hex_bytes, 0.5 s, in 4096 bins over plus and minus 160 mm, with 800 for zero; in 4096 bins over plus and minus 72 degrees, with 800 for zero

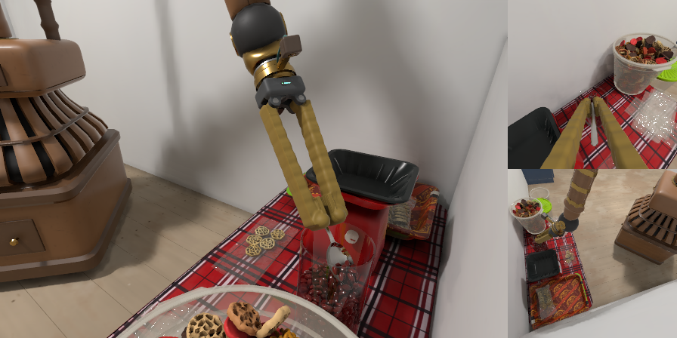R 97 235 340, 28 73 -62, -91 0 -41, 5. Camera 426, -1 43 90, 100 1 0

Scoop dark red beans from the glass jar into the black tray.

78581B75A8439A27C8FFE
